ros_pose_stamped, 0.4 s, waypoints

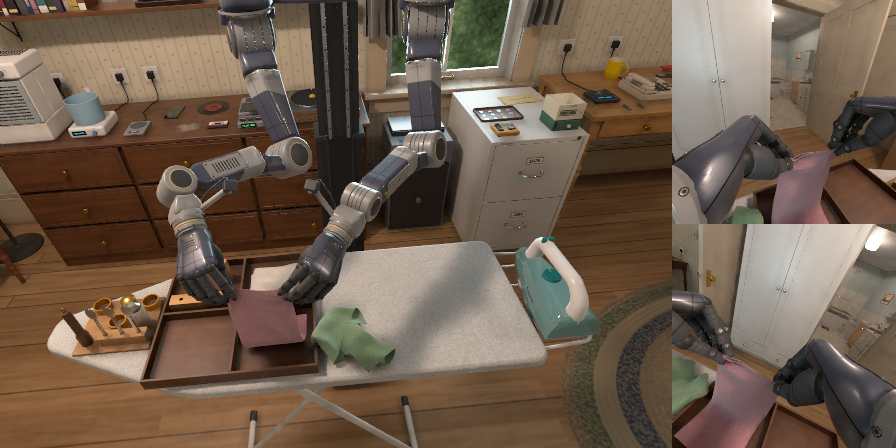R 602 -269 1066, 27 34 -90, 95 5 30, 0, tips 16 38 125, 22 50 126, 5 47 126, -12 47 122, -27 49 110. L 604 -161 1065, 19 -73 -66, -95 4 -32, 0, tips 13 -40 125, 20 -50 125, 5 -50 126, -13 -47 122, -28 -49 109. Base. Camera 1123 -77 1649, -77 3 -64, 8 100 -5
right_pose: {position: {x: 0.6020, y: -0.2694, z: 1.0659}, orientation: {x: -0.653, y: -0.724, z: -0.222, w: 0.017}}
right_gripper: {position: 0.0000}
right_thumb: {thumb_x: 0.0157, thumb_y: 0.0383, thumb_z: 0.1252}
right_index: {index_x: 0.0223, index_y: 0.0501, index_z: 0.1256}
right_middle: {middle_x: 0.0046, middle_y: 0.0472, middle_z: 0.1257}
right_ring: {ring_x: -0.0121, ring_y: 0.0474, ring_z: 0.1219}
right_little: {little_x: -0.0271, little_y: 0.0488, little_z: 0.1095}
left_pose: {position: {x: 0.6035, y: -0.1612, z: 1.0647}, orientation: {x: 0.582, y: -0.701, z: 0.374, w: 0.173}}
left_gripper: {position: 0.0000}
left_thumb: {thumb_x: 0.0132, thumb_y: -0.0396, thumb_z: 0.1255}
left_index: {index_x: 0.0203, index_y: -0.0499, index_z: 0.1255}
left_middle: {middle_x: 0.0046, middle_y: -0.0504, middle_z: 0.1261}
left_ring: {ring_x: -0.0130, ring_y: -0.0471, ring_z: 0.1215}
left_little: {little_x: -0.0278, little_y: -0.0488, little_z: 0.1091}
base: {forward: 0.0000, left: 0.0000, turn_left: 0.000}

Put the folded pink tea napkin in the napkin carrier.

right_pose: {position: {x: 0.6780, y: -0.2646, z: 0.9916}, orientation: {x: -0.641, y: -0.724, z: -0.256, w: -0.018}}
right_thumb: {thumb_x: 0.0173, thumb_y: 0.0584, thumb_z: 0.1176}
right_index: {index_x: 0.0203, index_y: 0.0396, index_z: 0.1218}
right_middle: {middle_x: 0.0044, middle_y: 0.0425, middle_z: 0.1234}
right_ring: {ring_x: -0.0121, ring_y: 0.0478, ring_z: 0.1218}
right_little: {little_x: -0.0271, little_y: 0.0496, little_z: 0.1095}
left_pose: {position: {x: 0.6807, y: -0.1564, z: 0.9899}, orientation: {x: 0.575, y: -0.710, z: 0.388, w: 0.123}}
left_gripper: {position: 0.0001}
left_thumb: {thumb_x: 0.0164, thumb_y: -0.0611, thumb_z: 0.1175}
left_index: {index_x: 0.0199, index_y: -0.0385, index_z: 0.1210}
left_middle: {middle_x: 0.0049, middle_y: -0.0441, middle_z: 0.1229}
left_ring: {ring_x: -0.0130, ring_y: -0.0470, ring_z: 0.1215}
left_little: {little_x: -0.0276, little_y: -0.0494, little_z: 0.1095}
